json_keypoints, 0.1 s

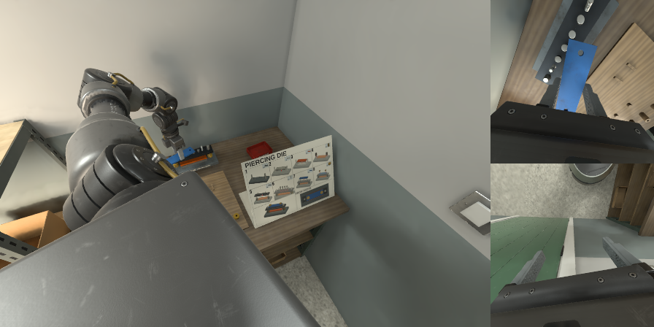R 512 -341 439, 0 0 -100, 0 100 0, 110. L 259 773 143, 1 0 -100, 9 -100 0, 44. Base. Head 52 48. Camera 99 63 802, 42 53 -74, 78 -62 0
{"right": {"points": [511.8, -340.9, 558.6, 511.7, -405.9, 438.7, 511.7, -275.9, 438.6]}, "left": {"points": [257.7, 773.9, 263.1, 261.4, 741.8, 143.2, 255.7, 805.1, 142.9]}, "base": [0.0, 0.0, 0.000], "head": [0.901, 0.834]}

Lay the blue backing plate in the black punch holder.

{"right": {"points": [511.8, -341.6, 558.4, 511.7, -406.6, 438.4, 511.7, -276.6, 438.5]}, "left": {"points": [288.9, 789.4, 269.8, 288.4, 762.1, 150.1, 292.4, 814.1, 149.6]}, "base": [0.1, 0.0, 0.000]}
